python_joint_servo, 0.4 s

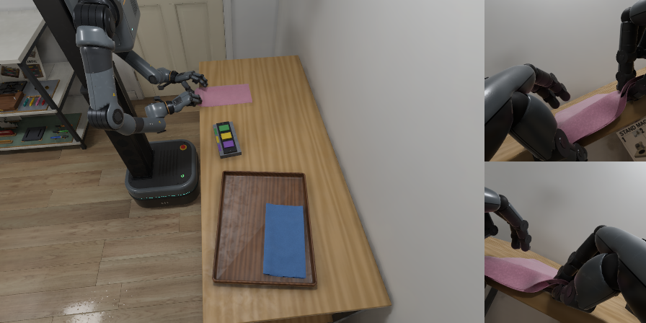R joints -7 44 -69 89 -112 -59 155, 324 -66 22, 70 37 -61, 64 5 76, 0, tips 17 33 124, 24 48 124, 6 48 124, -13 41 63. L joints -39 9 -39 95 12 33 -12, 334 32 11, 70 -37 -61, -64 5 -77, 66, tips 17 -5 123, 27 -88 125, 6 -88 125, -13 -40 67. Torso joints 766. Base. Camera 437 -1127 953, 6 58 -81, 99 -11 -1
right.servo_j([-0.124, 0.769, -1.205, 1.547, -1.956, -1.029, 2.710])
right.gripper.move(0.000)
right.move_thumb(0.017, 0.033, 0.124)
right.move_index(0.024, 0.048, 0.124)
right.move_middle(0.006, 0.048, 0.124)
right.move_ring(-0.013, 0.041, 0.063)
left.servo_j([-0.688, 0.155, -0.683, 1.658, 0.207, 0.572, -0.212])
left.gripper.move(0.066)
left.move_thumb(0.017, -0.005, 0.123)
left.move_index(0.027, -0.088, 0.125)
left.move_middle(0.006, -0.088, 0.125)
left.move_ring(-0.013, -0.040, 0.067)
torso.move(0.766)
base.move(0.000, 0.000, 0.000)

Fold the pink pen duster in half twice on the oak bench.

right.servo_j([-0.122, 0.767, -1.204, 1.544, -1.956, -1.029, 2.712])
right.gripper.move(0.001)
right.move_thumb(0.018, 0.041, 0.122)
right.move_index(0.023, 0.044, 0.123)
right.move_middle(0.006, 0.046, 0.123)
left.servo_j([-0.736, 0.166, -0.689, 1.730, 0.189, 0.544, -0.216])
left.move_index(0.028, -0.088, 0.125)
